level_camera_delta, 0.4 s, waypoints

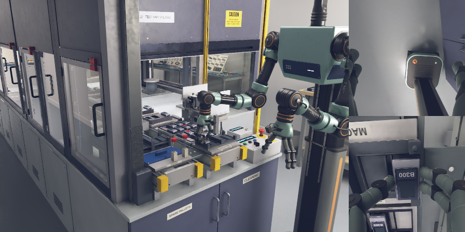R 161 591 1524, 0 100 1, -79 0 -62, 31, tips 0 -24 145, 12 24 147, -12 24 146. L 397 488 1069, -12 99 -6, -40 0 92, 126, tips 0 75 145, 12 -74 147, -12 -74 147. Base. Camera 798, 0 29 96, 100 0 0

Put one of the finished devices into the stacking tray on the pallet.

R501511501499500500485t500515494i500488497m500488497 L500500499 B500500500
